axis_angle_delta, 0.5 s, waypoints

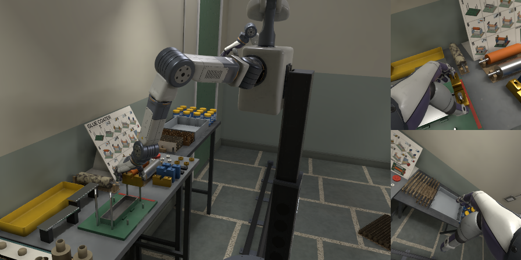R 340 -422 509, 0 0 -100, 100 0 0, 96, tips 15 -12 123, 21 106 124, 4 106 125, -13 107 122, -28 104 102. L 447 425 123, 6 -42 -90, -100 -10 -2, 82, tips 15 -1 125, 21 -97 125, 4 -98 126, -12 -92 122, -28 -93 108. Base. Camera -241 1412 701, 37 -88 -30, -91 -40 4

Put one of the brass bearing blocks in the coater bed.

right position: 0.0 0.0 -0.7
left position: 0.0 0.0 -0.6; rotation: 0.34 -0.90 -0.27 0.1; gripper: 6.7; thumb: 0.3 -3.4 -0.2; index: 0.0 2.3 0.1; middle: 0.0 1.1 0.0; ring: 0.0 0.0 0.0; little: 0.0 0.0 0.0
base: 0.0 0.0 0.0
